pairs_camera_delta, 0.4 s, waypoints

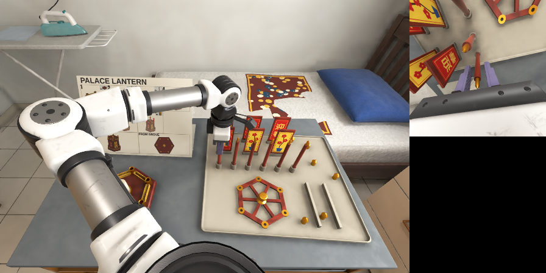R 51 35 681, 0 68 74, -8 73 -67, 30. Base. Head 0 47. Camera 645, 0 -68 -73

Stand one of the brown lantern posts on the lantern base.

position x=+0 y=+3 z=+4 rotation rx=+0.1 ry=+0.0 rz=+0.0 grip=-30 | base forward=+0 left=+0 turn_left=+0.0
